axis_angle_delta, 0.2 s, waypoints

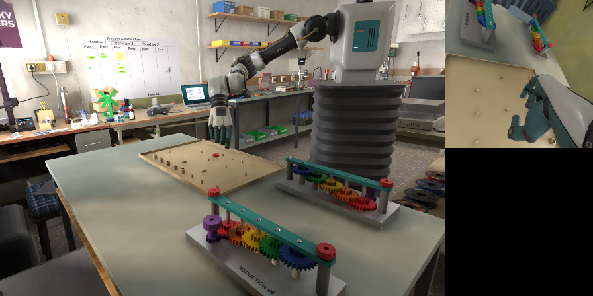R 421 -484 894, 0 0 -100, 96 29 0, 22, tips 16 21 107, 17 72 108, 6 43 74, -10 40 66, -21 39 59. Base. Camera 1260 -301 1160, -93 -22 -30, -22 98 -3

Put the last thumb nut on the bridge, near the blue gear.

position: 0.0 0.0 0.0; gripper: 2.2; thumb: 0.0 -0.1 0.0; index: 0.0 0.0 0.0; middle: 0.0 0.0 0.0; ring: 0.0 0.0 0.0; little: 0.0 0.0 0.0
base: 0.0 0.0 -5.5
